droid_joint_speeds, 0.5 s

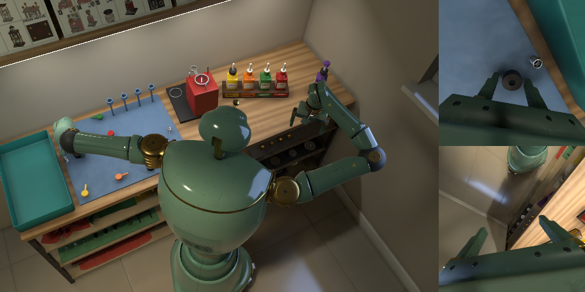R joints 125 57 -95 115 -112 126 -165, 397 -260 1186, 0 0 -100, 0 100 0, 110. L joints 96 103 -135 67 127 -57 -32, 150 725 826, 0 0 -100, 5 100 0, 54. Torso joints 357. Base. Camera -619 -181 2451, 53 14 -83, 32 -95 4

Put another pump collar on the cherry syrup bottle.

[0.00, 0.00, 0.00, 0.00, 0.00, 0.00, 0.00, 0.00, 0.01, -0.01, -0.03, -0.02, 0.02, 0.01, -0.02, 0.58, 0.000, 0.000, 0.000, 0.000]
